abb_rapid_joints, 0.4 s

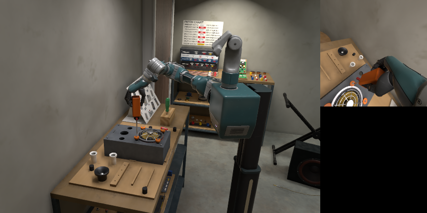R joints 98 60 -74 126 72 -93 60, 476 -168 338, -1 -7 -100, 100 4 -1, 36, tips 13 20 124, 21 71 125, 3 72 125, -12 71 122, -28 69 109. Torso joints 761. Base. Camera 469 1100 836, -9 -92 -37, -100 8 2
MoveAbsJ [97.9,59.9,-73.9,126.3,72.2,-92.7,60.1], vmax, fine, tool0;
g_MoveTo 36.2;
Set_thumb [13.2,20.2,124.3];
Set_index [21.4,70.8,124.9];
Set_middle [3.5,72.0,125.2];
Set_ring [-12.2,71.4,121.5];
Set_little [-27.5,69.0,109.3];
Set_torso [761.5];
Set_base [0.0,0.0,0.0];

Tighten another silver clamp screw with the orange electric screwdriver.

MoveAbsJ [97.6,59.9,-73.9,125.9,72.0,-92.5,59.7], vmax, fine, tool0;
g_MoveTo 20.8;
Set_thumb [12.7,53.7,113.0];
Set_index [20.7,53.9,120.1];
Set_middle [4.0,63.6,122.3];
Set_ring [-11.2,63.6,119.5];
Set_little [-27.5,68.9,109.3];
Set_base [0.0,0.1,0.0];
